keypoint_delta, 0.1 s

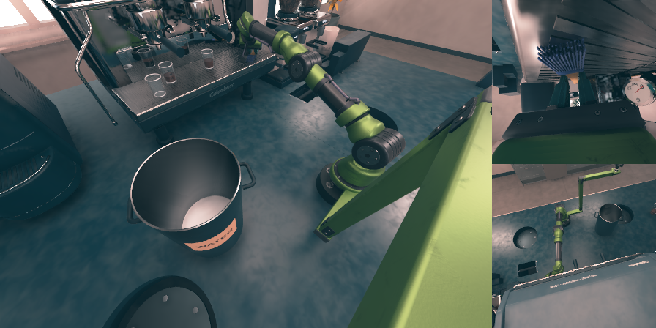R 36 321 951, 15 64 75, -98 0 20, 21. Camera 538, 0 80 60, 100 0 0

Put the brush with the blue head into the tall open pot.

R500499500480500504520500496
